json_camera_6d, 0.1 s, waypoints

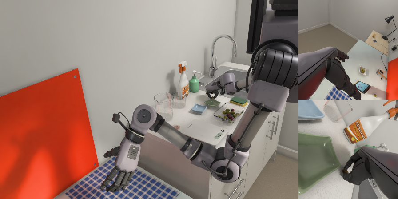R 440 -20 1763, 20 63 75, -84 -27 46, 2, tips 14 33 124, 21 56 126, 5 43 72, -11 40 63, -27 38 57. L -141 234 832, -65 57 50, -11 -72 69, 96, tips 15 12 123, 26 -105 124, 5 -106 125, -16 -106 122, -40 -102 103. Base. Camera 851, -7 -88 -47
{"right": {"position": [0.440, -0.020, 1.763], "rotation": [-0.496, 0.726, -0.476, -0.844, -0.275, 0.461], "gripper": 0.002, "thumb": [0.014, 0.033, 0.124], "index": [0.021, 0.056, 0.126], "middle": [0.005, 0.043, 0.072], "ring": [-0.011, 0.040, 0.063], "little": [-0.027, 0.038, 0.057]}, "left": {"position": [-0.141, 0.234, 0.832], "rotation": [-0.750, -0.395, -0.531, -0.107, -0.719, 0.686], "gripper": 0.096, "thumb": [0.015, 0.012, 0.123], "index": [0.026, -0.105, 0.124], "middle": [0.005, -0.106, 0.125], "ring": [-0.016, -0.106, 0.122], "little": [-0.040, -0.102, 0.103]}, "base": [0.000, 0.000, 0.000]}

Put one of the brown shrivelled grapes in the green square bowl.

{"right": {"position": [0.442, -0.017, 1.762], "rotation": [-0.496, 0.725, -0.478, -0.842, -0.268, 0.467], "gripper": 0.000, "thumb": [0.016, 0.045, 0.121], "index": [0.020, 0.043, 0.121], "middle": [0.005, 0.043, 0.069], "ring": [-0.011, 0.040, 0.060], "little": [-0.027, 0.038, 0.055]}, "left": {"position": [-0.141, 0.235, 0.832], "rotation": [-0.750, -0.395, -0.531, -0.107, -0.719, 0.687], "gripper": 0.096, "thumb": [0.015, 0.012, 0.123], "index": [0.026, -0.105, 0.124], "middle": [0.005, -0.106, 0.125], "ring": [-0.016, -0.106, 0.122], "little": [-0.040, -0.102, 0.103]}, "base": [0.000, 0.000, 0.000]}
